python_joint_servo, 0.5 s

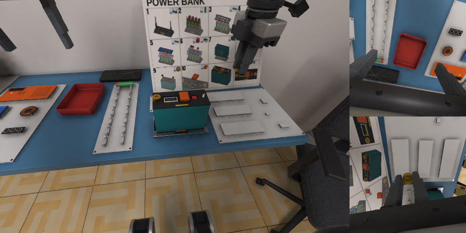R joints 111 47 -95 92 -76 100 -56, 467 -235 130, 0 0 -100, -98 -21 0, 19. L joints 111 44 -81 83 -76 115 -136, 463 249 214, 0 0 -100, 0 100 0, 110. Torso joints 280. Base. Camera 118 -8 328, 67 -7 -74, -11 -99 0
right.servo_j([1.931, 0.813, -1.656, 1.601, -1.319, 1.738, -0.982])
right.gripper.move(0.019)
left.servo_j([1.943, 0.763, -1.411, 1.447, -1.333, 2.010, -2.380])
left.gripper.move(0.110)
torso.move(0.280)
base.move(0.000, 0.000, 0.000)

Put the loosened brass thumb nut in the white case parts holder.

right.servo_j([1.817, 0.852, -1.743, 1.598, -1.410, 1.582, 0.040])
right.gripper.move(0.015)
